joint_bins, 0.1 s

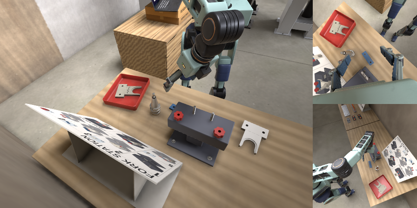R joints 41 72 67 73 108 -101 -11, 536 -168 159, -35 -29 -89, -61 79 -2, 108. Torso joints 438. Camera 1001 -170 579, -63 -13 -76, -13 99 -7

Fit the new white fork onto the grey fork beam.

121 130 129 120 134 128 141 200 128
